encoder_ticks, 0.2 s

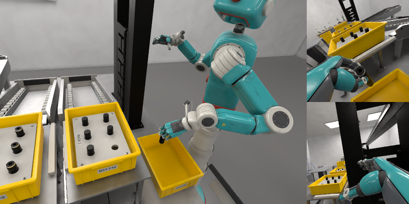R joints 26 33 -5 114 104 -58 18, 325 -61 451, -22 94 -27, 87 32 39, 63, tips 10 -8 81, 14 69 82, 3 70 83, -8 70 80, -19 69 68. L joints -58 14 48 141 49 -46 40, 164 299 264, 38 -33 -87, -69 -72 -3, 14, tips 10 -18 82, 14 -42 83, 3 -42 83, -8 -35 81, -18 -37 72. Torso joints 445. Camera 84 763 700, 23 -79 -56, -92 -36 12
2339,2418,1991,3340,3236,1386,2256,63,10,-8,81,14,69,82,3,70,83,-8,70,80,-19,69,68,1383,2213,2599,3657,2604,1529,2509,14,10,-18,82,14,-42,83,3,-42,83,-8,-35,81,-18,-37,72,445

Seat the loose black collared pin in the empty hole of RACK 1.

2339,2419,1991,3341,3236,1386,2256,63,10,-8,81,14,69,82,3,70,83,-8,70,80,-19,69,68,1463,2289,2748,3614,2741,1395,2484,0,12,-34,77,13,-31,80,3,-37,81,-8,-36,80,-18,-37,72,445
